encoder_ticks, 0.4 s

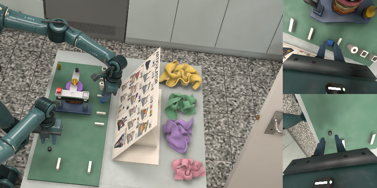R joints 82 56 -84 120 -95 92 -28, 391 -219 73, 0 0 -100, 100 1 0, 32. L joints 85 0 -90 30 -83 95 -138, 581 66 45, -22 -5 -97, -21 98 0, 25. Torso joints 383. Base. Camera 672 -1226 1543, 4 66 -75, 99 6 10
2979,2691,1093,3410,973,3091,1732,32,3016,2047,1019,2388,1100,3131,482,25,383,0,0,2048

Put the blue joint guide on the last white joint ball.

2979,2691,1093,3409,973,3091,1733,32,3004,2056,1017,2408,1098,3119,492,25,383,0,0,2048
